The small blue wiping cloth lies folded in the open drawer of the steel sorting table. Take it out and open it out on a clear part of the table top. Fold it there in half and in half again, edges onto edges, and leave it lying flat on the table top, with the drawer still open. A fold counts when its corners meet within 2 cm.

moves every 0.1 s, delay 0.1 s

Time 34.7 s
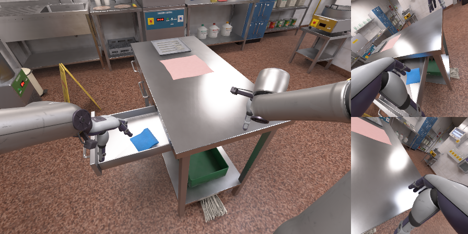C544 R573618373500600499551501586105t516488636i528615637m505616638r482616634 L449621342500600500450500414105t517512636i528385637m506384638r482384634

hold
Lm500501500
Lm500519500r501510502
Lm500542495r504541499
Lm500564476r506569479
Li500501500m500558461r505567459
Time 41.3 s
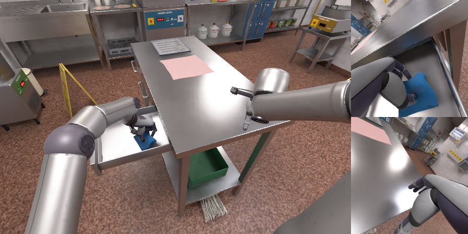C544 R573618373500600499551501586105t516488636i528615637m506616638r482616634 L466666388495600495426493433005t517470635i524429636m505467589r489472579

Lt501489498i499509498m500501495r500501495
Lm500501495r500500495
L500504499499500500500t501490498i499509498m500501495
Li499510497m500500496r500499497
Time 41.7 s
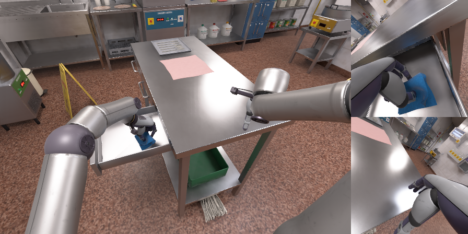C544 R573618373500600499551501586105t516488636i528615637m505616638r482616634 L466666388495600495426493433001t516467635i524431636m505469583r489473572

Lt502490498
Lt502490498m500499498
Li499511497
L501503499500500500500t502489498
hold
Lt502489498i499511497
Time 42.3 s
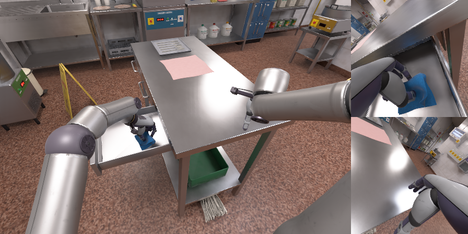C544 R573618373500600499551501586105t516488636i528615637m505616638r482616634 L466666388494600495426492433000t515465635i524431637m506468578r489472571

L500504500i499512497
Li499512496
L500504499t503489498i499513496
hold
L500504499499500501500
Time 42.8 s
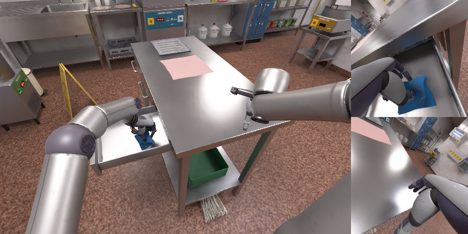C544 R573618373500600499551501586105t516488636i528615637m505616638r482616634 L466666388494600495426492433000t514463635i524433637m506468578r489472571

Lt503489497i499513496
L501504499
Lt504489497
hold
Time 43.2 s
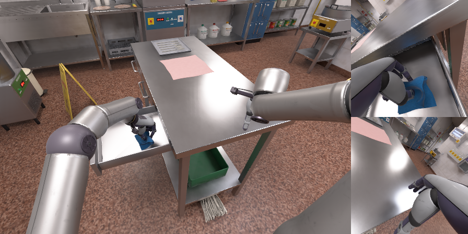C544 R573618373500600499551501586105t516488636i528615637m506616638r482616634 L467666388493600494426491433000t514461635i524434637m506468578r489472571

Li499513496
hold
Lt503491498
Lt503491498i499513495
hold
Lt503490498
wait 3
Li499514495
hold
hold
R501499502500496502500 L497492497t504490497
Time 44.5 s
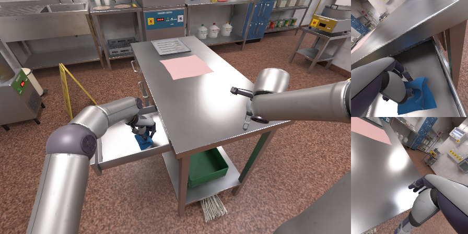C544 R573618373500600499551501586105t516488636i528615637m506616638r482616634 L467666388493600494426491433000t514459635i524435637m506468579r489472571

R502498504501492504500 L495479495
R504497505501488506500 L494464495501501500500t504489497
R505497507501486507500 L495455495502502500500
R507495508502485507500 L499450495503504500500i499513495
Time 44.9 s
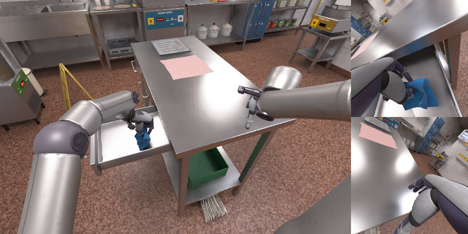C544 R574617376492600499535504593105t516488636i528615637m505616638r482616634 L464652386493600496425492434000t514460635i524436637m506468579r489472571

R507495508503485507500 L504451496504507500500
R508496508502485506500 L509453498506508501500
R508497508501486506500 L511455499507508501500i499513495
R506498507501486506500 L514455499507509501500
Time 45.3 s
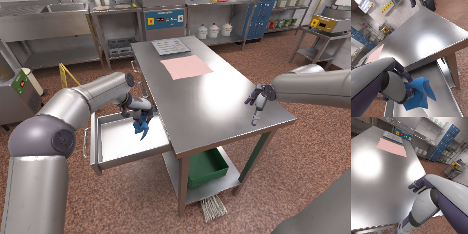C544 R576616379481598498513504599105t516488636i528615637m505616638r482616634 L467632385492600505419497442000t514460635i524436637m505468579r489472571

R505498507501485507500 L517455499507510501500
R504498507501484507500 L522458500507509502500
R504497508501484507500 L525461502507508503500
R503498506501487506500 L523470502506507503500
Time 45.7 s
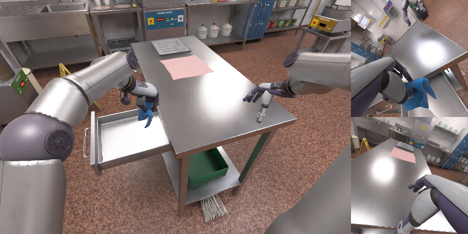C544 R577614382471595495489502599105t516488636i528615637m505616638r482616634 L476613385491598517411500454000t515460635i524436637m506468579r489472571

R502499505501491505500 L518479501504505502500
R501499502500495503500 L510488500
R501500501
L500500501500500500500
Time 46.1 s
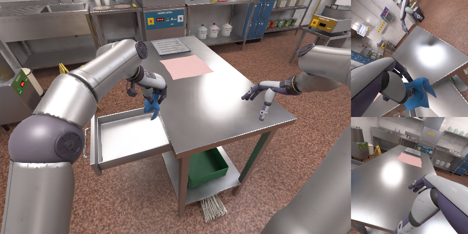C544 R577613383466594493480500598105t516488636i528615637m505616638r482616634 L481607385490597521409500457000t515460635i524436637m505468579r489472571

L500501500
hold
hold
hold
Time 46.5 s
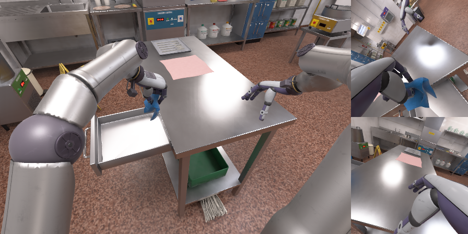C544 R577614383466594493480500598105t516488636i528615637m506616638r482616634 L481607385490597521409500458000t515460635i524436637m505468579r489472571

hold
hold
hold
hold
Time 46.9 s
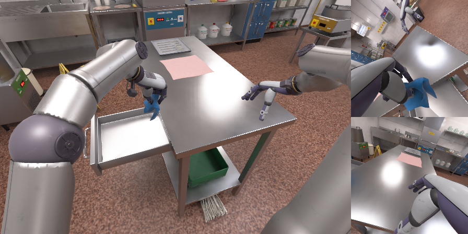C544 R577614383466594493480500598105t516488636i528615637m505616638r482616634 L481607385490597521409500458000t515460635i524436637m506468579r489472571

hold
hold
L506500503501501495500
L514500505501501490500
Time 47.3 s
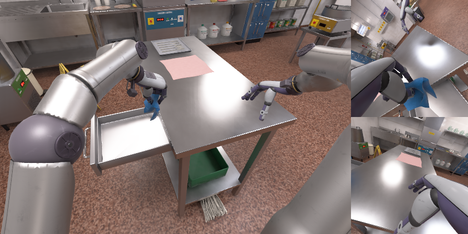C544 R577614383466594493480500598105t516488636i528615637m505616638r482616634 L482607386493597522409503458000t515460635i524436637m506468579r489472571

L519501507501501486500
L522501508502501483500
L523502509502501482500
L525503510502501481500
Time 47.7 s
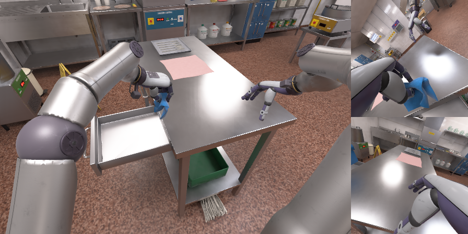C544 R577614383466594493480500598105t516488636i528615637m506616638r482616634 L493607389515596524412524459000t515460635i524436637m506468579r489472571

L529507511503501482500
L531511511503501484500
L523517508503501489500
L511521504
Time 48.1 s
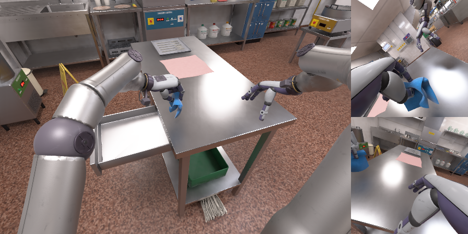C544 R577614383466594493480500598105t516488636i528615637m505616638r482616634 L505612393536589527419544462000t514459635i524436637m506468579r489472571

L497520499500500500500
L486517495498500503500i499513495
L479512493497500506500
L478508493496500509500
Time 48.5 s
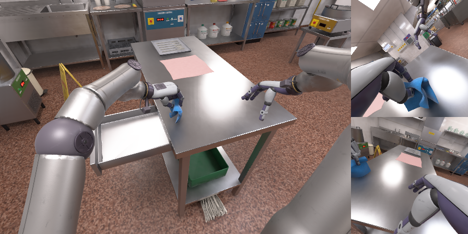C544 R577614383466594493480500598105t516488636i528615637m505616638r482616634 L501619392533591525417540461000t514459635i524436637m505468579r489472571

L479507493495500510500
L482507494495500510500
L484507495496500511500
L487507495497500511500
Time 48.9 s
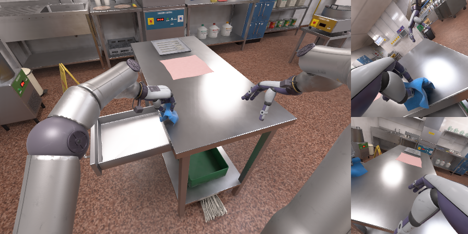C544 R577614383466594493480500598105t516488636i528615637m505616638r482616634 L492623389518596519412525459000t514459635i524437637m505468579r489472571

L489508495497500511500t504488496i499513495
L491509496497500511500
L493510497497500510500
L495511498498499509500
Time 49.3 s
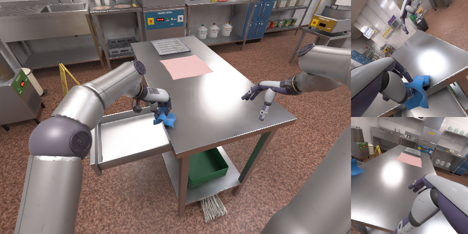C544 R577614383466594493480500598105t516488636i528615637m505616638r482616634 L487627387503599515410509458000t514460635i524437637m506468579r489472571

L497512499499499508500
L499512499500500507500
L500508500
L500502500500500502500
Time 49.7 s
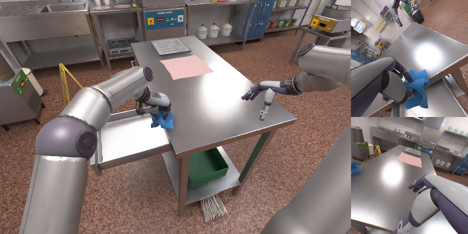C544 R577614383466594493480500598105t516488636i528615637m506616638r482616634 L486631387494599514409501458000t514460635i523437637m505468579r489472571

hold
hold
L500501500
L502501500
L509503503501500500500
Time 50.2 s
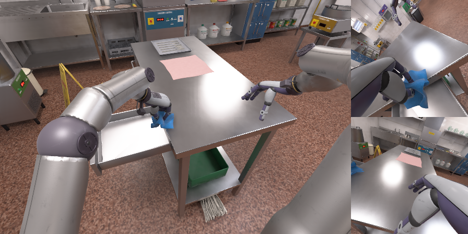C544 R577614383466594493480500598105t516488636i528615637m506616638r482616634 L486631387493599514410500457000t514460636i523437637m505468579r489472571

L517505506502500501500
L524505507
L528503508502500502500
L529503509502500503500
